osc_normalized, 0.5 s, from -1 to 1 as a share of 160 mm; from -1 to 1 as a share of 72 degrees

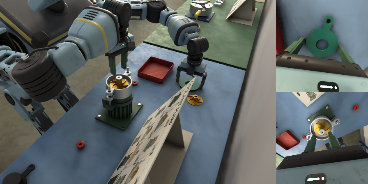R 414 -26 229, 0 0 -100, -29 -96 0, 42. L 612 307 12, -1 0 -100, 100 1 -1, 110. Base. Camera 793 -615 707, -34 68 -65, 88 47 3

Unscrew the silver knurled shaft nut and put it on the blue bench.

[-0.005, 0.009, -0.114, -0.005, -0.005, 0.014, 0.28, 0.003, -0.003, 0.121, 0.000, 0.000, 0.000, -1.00, 0.000, 0.000, 0.000]
